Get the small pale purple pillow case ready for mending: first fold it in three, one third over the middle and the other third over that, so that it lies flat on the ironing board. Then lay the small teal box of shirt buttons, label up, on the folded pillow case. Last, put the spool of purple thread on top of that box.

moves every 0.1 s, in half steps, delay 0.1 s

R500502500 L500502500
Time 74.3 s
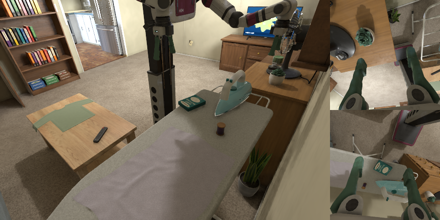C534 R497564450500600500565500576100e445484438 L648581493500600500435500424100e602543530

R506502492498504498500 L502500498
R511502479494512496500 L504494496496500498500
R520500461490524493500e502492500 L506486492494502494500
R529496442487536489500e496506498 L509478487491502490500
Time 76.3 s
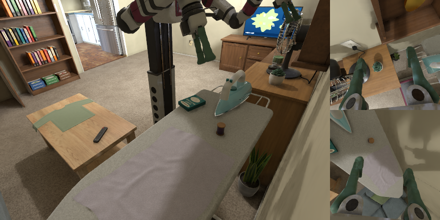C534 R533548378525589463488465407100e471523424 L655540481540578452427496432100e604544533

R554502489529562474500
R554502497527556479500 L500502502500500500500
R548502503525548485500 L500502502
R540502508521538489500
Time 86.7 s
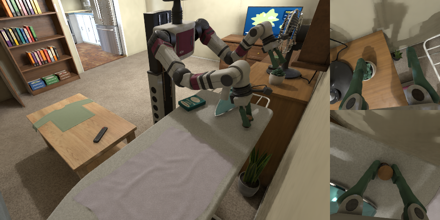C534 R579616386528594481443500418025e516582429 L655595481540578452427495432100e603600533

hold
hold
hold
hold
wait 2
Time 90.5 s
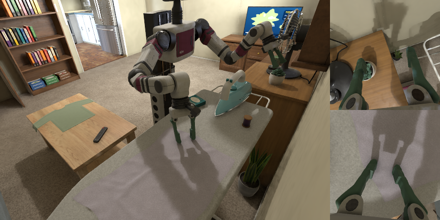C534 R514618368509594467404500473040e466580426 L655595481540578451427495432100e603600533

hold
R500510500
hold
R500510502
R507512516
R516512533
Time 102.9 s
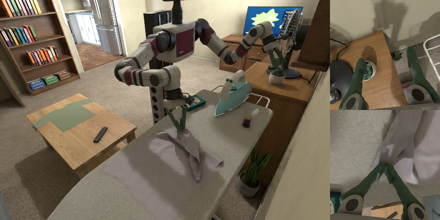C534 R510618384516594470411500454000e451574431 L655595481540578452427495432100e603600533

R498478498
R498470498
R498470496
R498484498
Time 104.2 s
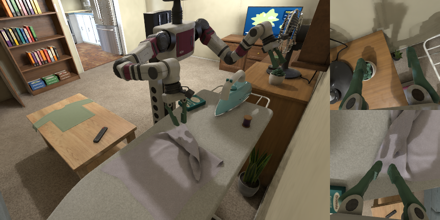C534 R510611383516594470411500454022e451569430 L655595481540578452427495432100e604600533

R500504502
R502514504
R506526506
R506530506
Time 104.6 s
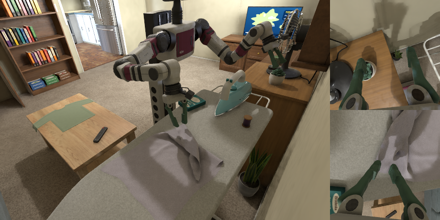C534 R510613383516594470411500454022e451570430 L655595481540578452427495432100e604600533

R504526504
R502522502
R500520502
hold
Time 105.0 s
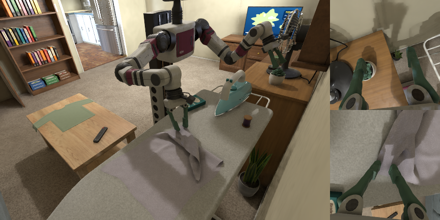C534 R511618384516594470411500454022e452574431 L655595481540578452427495432100e604600533

hold
R500508500500500500490
hold
hold
hold
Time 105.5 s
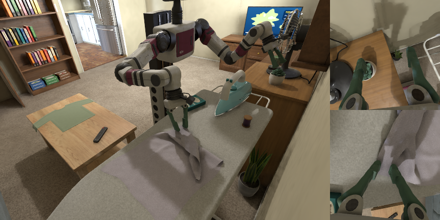C534 R511618384516594469411500454022e452574431 L655595481540578451427495432100e603600533

hold
hold
hold
hold
R498506498500502500494
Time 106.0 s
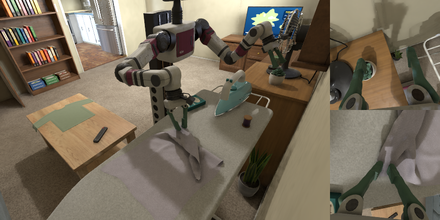C534 R511619384516594469411500454012e452574431 L655595481540578452427495432100e603600533

R498506498500502500494
R500506498502500500494
hold
R500504500
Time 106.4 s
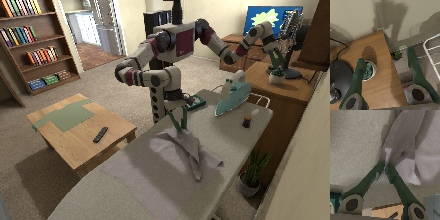C534 R511619384516594470411501455003e452575431 L655595481540578452427495432100e603600533

R500504500500500502495
R500504500
R500504500500500500500
hold
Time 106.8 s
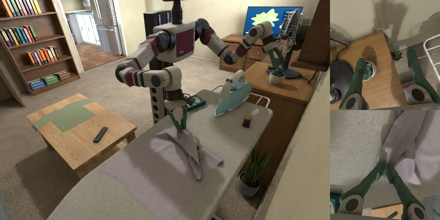C534 R511619384515594470411500455002e452575431 L655595481540578452427495432100e603600533

hold
R498496498
R498480496
R498468496
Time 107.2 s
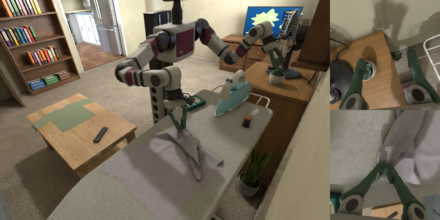C534 R511617384515594470411500455002e452573431 L655595481540578452427495432100e604600533

R496464496
R496472496
hold
R500500498
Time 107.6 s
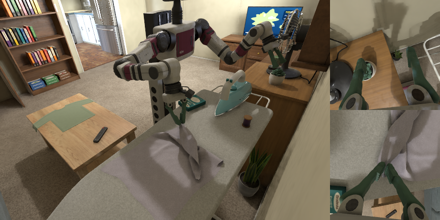C534 R510611383515594470411500455002e451569430 L655595481540578452427495432100e604600533

hold
hold
hold
hold
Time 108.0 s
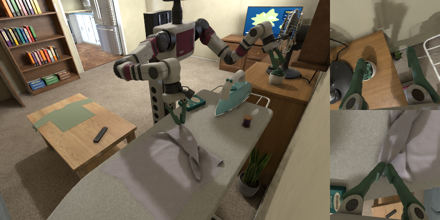C534 R510611383515594470411500455001e452569430 L655595481540578452427495432100e604600533

R485480491502500496500
R469460482506498494500
R457446474510498491500
R448444469511498489500
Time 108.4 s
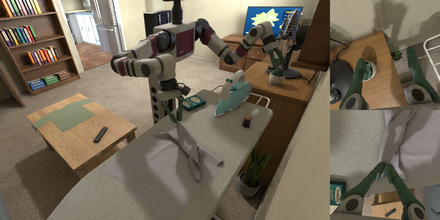C534 R504603379520595474411506454001e449561431 L655595481539578451427495432100e604600533

R444464467511498489500
R444496467510498491500
R442530465510498491500
R440554467510500491500
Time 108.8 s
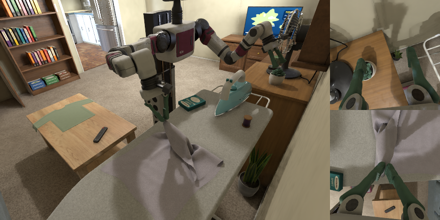C534 R493599373527595482413516453001e447557432 L655595481539578451426495432100e604600533

R444560469510500493500
R451558475508498494500
R461550482
R471538485502500500519
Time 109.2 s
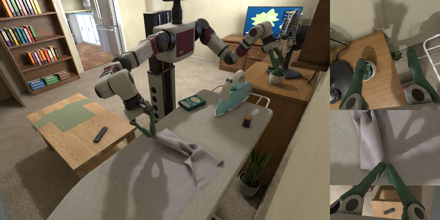C534 R481611366533594489415525454001e451565430 L655595481540578452427495432100e604600533

R475530487
R479526489
R488516495
R496506498
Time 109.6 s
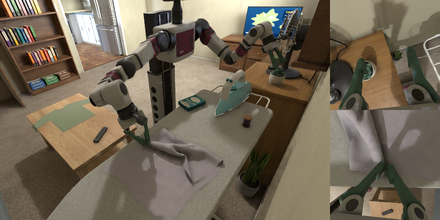C534 R476616364534594490415525454005e454569429 L655595481540578452427495432100e603600533

hold
hold
hold
hold
R498478498
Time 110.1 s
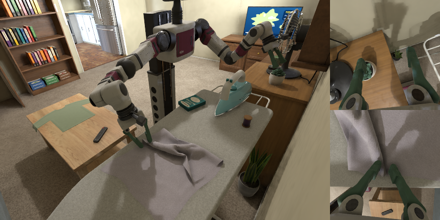C534 R476616364533594489415525454020e455569429 L655595481540578452427495432100e604600533

R498456496498502500500
R508450492496506502500
R519456485492512506500
R540472470481528511500
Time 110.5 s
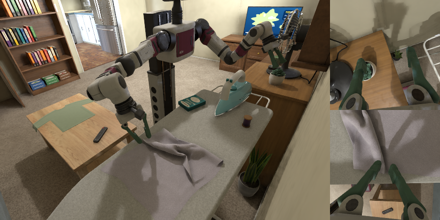C534 R477607362531594486413523456020e454564428 L655595481540578452427495432100e603600533

R562488461471540516500
R568494460469542516500
R562494463471538514500
R548494469476530509500
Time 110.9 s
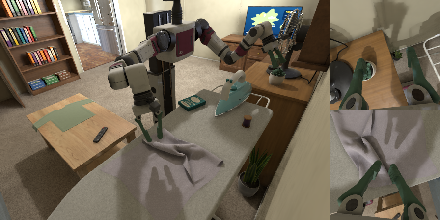C534 R490604354513591460402505480020e457566427 L655595481540578452427495432100e603600533

R533496478484520505500
R516500491492510502500
hold
hold
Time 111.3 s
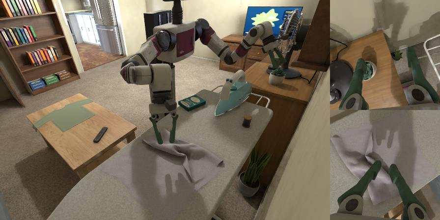C534 R496603350503587451400500493020e461568425 L655595481540578452427495432100e603600533

hold
hold
hold
R519510485492498498480
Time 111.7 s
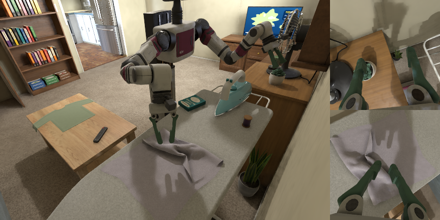C534 R496603350503587450400500493020e461568425 L655595481540578452426495432100e603600533

R541520472482496499500
R554526463476496499500
R560528461474494497500
R546528470478494497500
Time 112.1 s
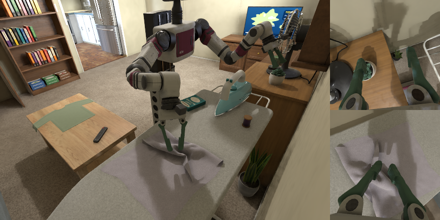C534 R505607344506579439400500490013e466573425 L655595481540578452427495432100e604600533

R527528483486496499500
R512530491
R506532496
R502532498498500500500
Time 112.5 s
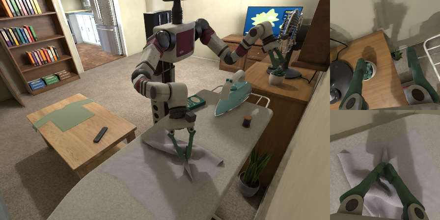C534 R511614340508574433401500488000e470579425 L655595481540578452427495432100e604600533

R500530502
R500518502
R498506498
R493506490
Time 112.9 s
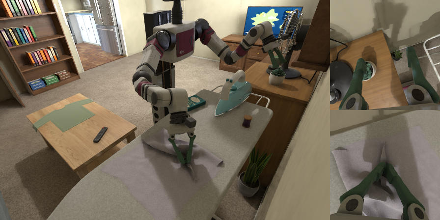C534 R511618340508573432401500488000e471582425 L655595481540578451427495432100e603600533

R489506483
R485506479
R485506477
R485504477
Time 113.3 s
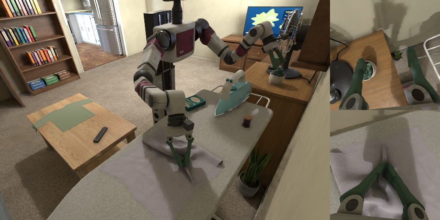C534 R509618336508573433401500487000e472581425 L655595481540578451427495432100e603600533

R485504477
R485504479
R489504483
R493504490
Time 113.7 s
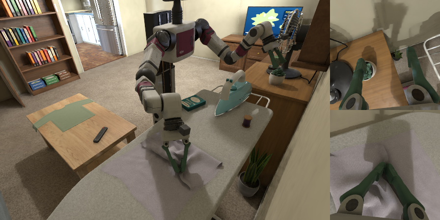C534 R505618332508574433401500488000e475579423 L655595481540578451427495432100e603600533

R498500496
R498480498
R496458500
R480448507
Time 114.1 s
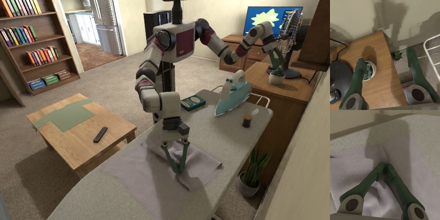C534 R505615331508573433401500488000e476577423 L655595481540578452427495432100e603600533

R463452514
R441462521
R429474526
R439484523
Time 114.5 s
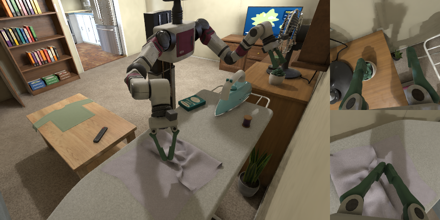C534 R495605334508573432401499488000e466573424 L655595481539578452427495432100e604600533

R459490516
R480496507
R496500502
hold
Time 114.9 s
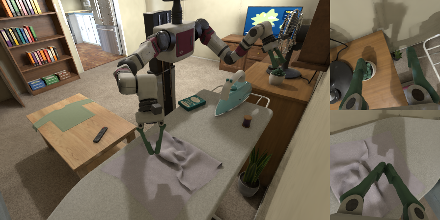C534 R487602337508573432401500488000e456569428 L655595481540578452427495432100e604600533

hold
hold
hold
R500502500
R486502499500508500526
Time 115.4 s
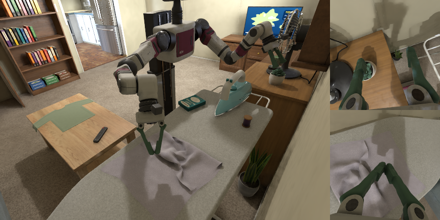C534 R487603337508573433401500488000e456569428 L655595481540578452427495432100e604600533

R460504500498520500500
R430506502498534500500
R402506501498548500500
R388506500498556500500
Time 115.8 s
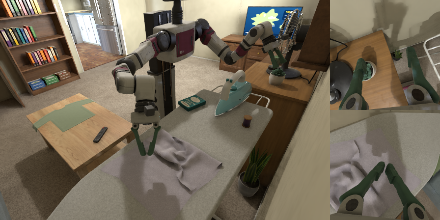C534 R479603337498573431400500503007e454567429 L655595481540578452427495432100e603600533

R386506500496560502500
R398510501496552502500
R416514500498540502500
R438520501500526502500
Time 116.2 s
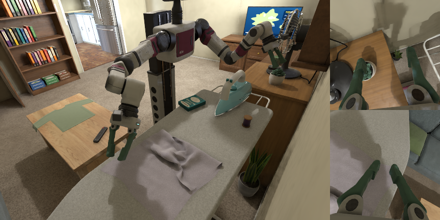C534 R454604337470571437410500543026e453565429 L655595481540578451426495432100e603600533

R462526500
R480520499
R492510500
hold
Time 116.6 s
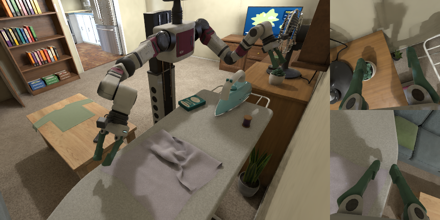C534 R444609337462571440415500553026e454567428 L655595481540578452427495432100e604600533

hold
hold
hold
R496518504
R492532506
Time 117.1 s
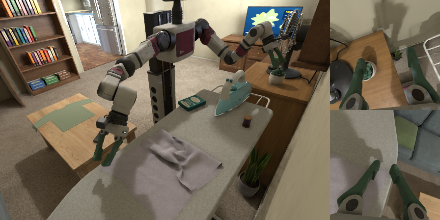C534 R444609337462571440415500553026e454568429 L655595481540578452427495432100e603600533

R492534506
R496530504
R498528502
R500524500500500500488
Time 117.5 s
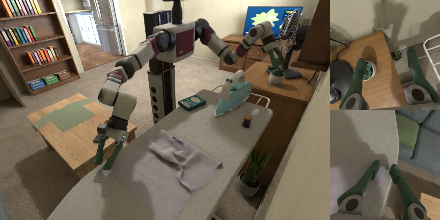C534 R443616338462571440415500553026e453570429 L655595481540578452427495432100e604600533

R508514496
R512512493
R510512493
hold
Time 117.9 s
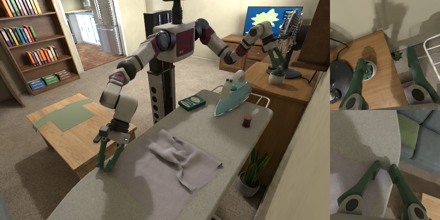C534 R444618337462570440415500553016e455572429 L655595481540578451427495432100e603600533

hold
R500510500502500500493
R502510500502500500493
R500510500502500500495
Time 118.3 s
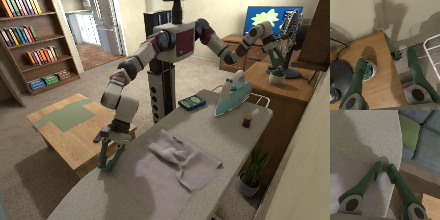C534 R445618337462570440415500553007e456572428 L655595481540578452427495432100e604600533

hold
hold
R498508502
hold
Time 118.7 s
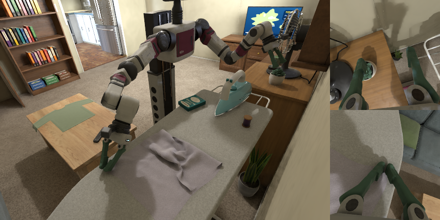C534 R445618337463571440415500553003e456572428 L655595481540578452427495432100e604600533

hold
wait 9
R496508500
hold
hold
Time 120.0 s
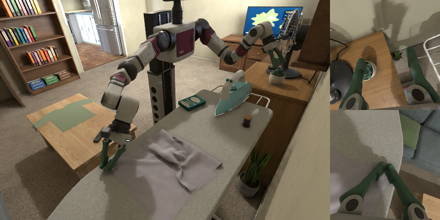C534 R445618337463571440415500553002e456572428 L655595481539578451427495432100e603600533

R498508500
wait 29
R500500502
R506484508
R513470511
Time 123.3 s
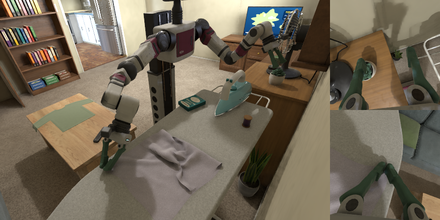C534 R445617337462571440415500553002e455572429 L655595481540578452427495432100e604600533

R515460513
R511468511
R506486506
hold
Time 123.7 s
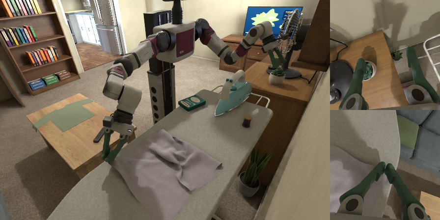C534 R448610340462571440415500553002e452567430 L655595481540578452427495432100e604600533

hold
hold
hold
hold
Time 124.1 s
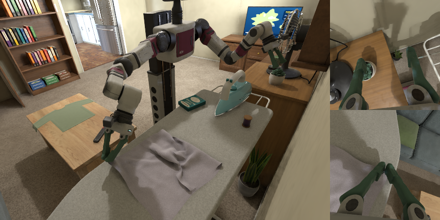C534 R448610340462571440415500553002e452567430 L655595481540578452427495432100e604600533

R513484511
R527466525502500498500
R540452538504500498500
R547444548504498498500
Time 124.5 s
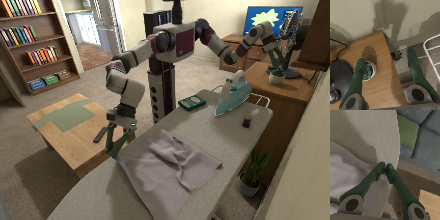C534 R452605343463572441415500553002e450564431 L655595481540578452427495432100e604600533

R549444550506498498500
R551450549506498496500
R551468547506498496500
R548490546506498498500
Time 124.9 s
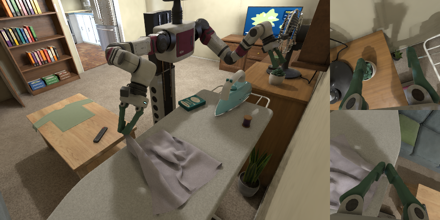C534 R463593354465574442414500551002e446553433 L655595481540578452427495432100e603600533

R548518542506498498500
R550544541506498496500
R550560539506498496500
R548568540506500498500
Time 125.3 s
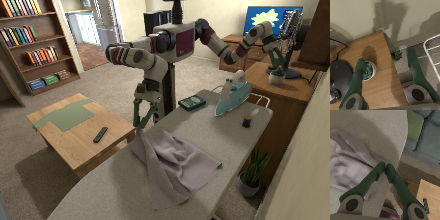C534 R475600365468577444413500550002e446556433 L655595481540578452427495432100e603600533

R544562536506500498500
R538552530504498498500
R529540524
R523530521502500500518
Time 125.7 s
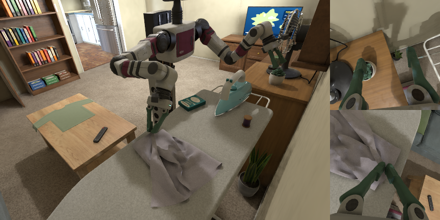C534 R483611371470578446413500549002e449568432 L655595481540578452427495432100e604600533

R521524517
R517520513
R510512507
R504506504
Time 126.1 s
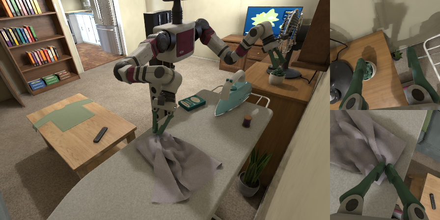C534 R487615374469579447413499549008e451573431 L655595481540578452427495432100e604600533

hold
hold
hold
hold
R504478508
